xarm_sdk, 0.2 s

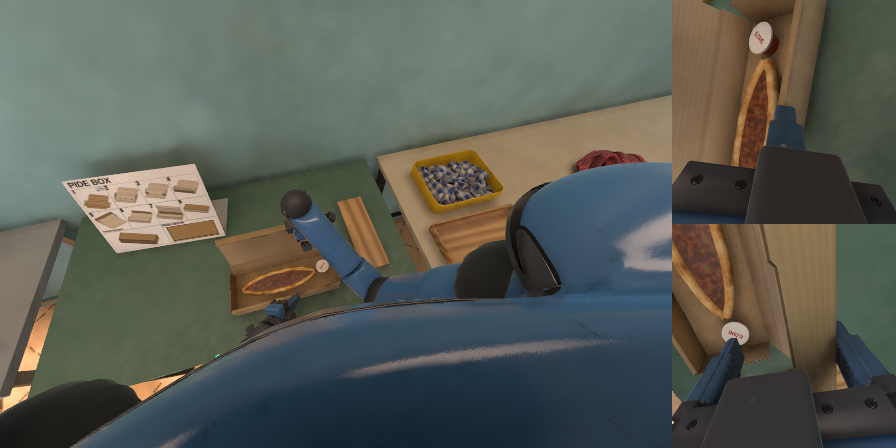R 439 -20 159, 13 0 -99, 99 -4 13, 94. L 262 66 69, 55 -50 -67, -76 3 -65, 0. Base. Camera 90 -20 841, 45 -15 -88, -31 -95 0
right.set_servo_cartesian([439.1, -19.5, 158.8, 172.6, -0.5, 87.6])
right.set_gripper_position(846)
left.set_servo_cartesian([261.8, 66.4, 69.2, -135.8, -21.1, -111.8])
left.set_gripper_position(0)
base.move(0.0, 0.0, 0.0)

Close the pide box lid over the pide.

right.set_servo_cartesian([423.6, -19.2, 162.0, 170.8, -0.3, 87.6])
right.set_gripper_position(843)
left.set_servo_cartesian([262.2, 66.4, 63.3, -136.7, -21.1, -111.4])
